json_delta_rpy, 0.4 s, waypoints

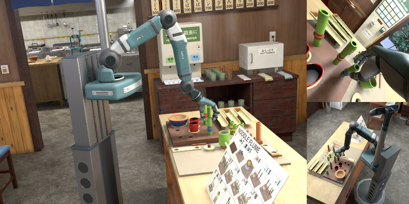R 479 274 139, 3 1 -100, 85 53 3, 33, tips 15 23 124, 24 71 125, 6 71 125. Base. Camera 880 -1406 736, -38 88 -27, 92 37 -8

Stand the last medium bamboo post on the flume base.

{"arm": {"position": {"x": 26.4, "y": -7.0, "z": 45.3}, "rotation": {"roll": -0.1, "pitch": 0.2, "yaw": -2.2}, "thumb": {"thumb_x": -0.6, "thumb_y": -0.1, "thumb_z": 0.0}, "index": {"index_x": 0.0, "index_y": 0.3, "index_z": 0.1}, "middle": {"middle_x": 1.0, "middle_y": -0.1, "middle_z": 0.0}}}
